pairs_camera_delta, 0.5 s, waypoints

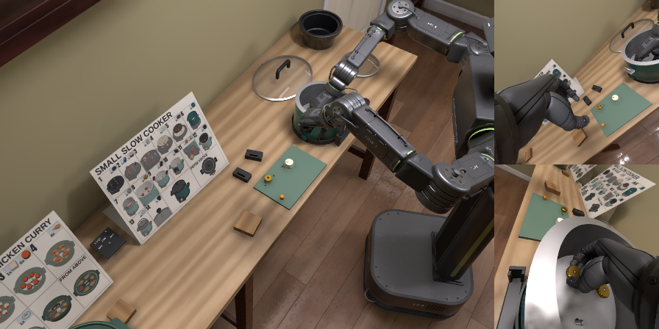R 262 -153 1784, 6 71 70, -93 29 -21, 18, tips 12 24 104, 20 54 104, 5 55 105, -8 35 48, -18 35 43. L 189 -92 1420, 1 60 80, 76 52 -40, 20, tips 13 -17 104, 13 -62 105, 6 -37 62, -9 -34 55, -19 -34 49. Base. Camera 1399, 0 -60 -80

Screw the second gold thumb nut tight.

R: position x=-1 y=+0 z=-1 rotation rx=+0.1 ry=+8.0 rz=+10.3 grip=-16 thumb thumb_x=+5 thumb_y=+32 thumb_z=-15 index index_x=-2 index_y=-14 index_z=-5 middle middle_x=+0 middle_y=-15 middle_z=-7 ring ring_x=-1 ring_y=+1 ring_z=-1 little little_x=+0 little_y=+0 little_z=+0 | L: position x=+0 y=+1 z=+0 rotation rx=+0.1 ry=+0.0 rz=+0.0 grip=-1 thumb thumb_x=+1 thumb_y=+1 thumb_z=+0 index index_x=+1 index_y=+0 index_z=+0 middle middle_x=+0 middle_y=+0 middle_z=+0 little little_x=+0 little_y=+0 little_z=+0 | base forward=+0 left=+0 turn_left=+0.0
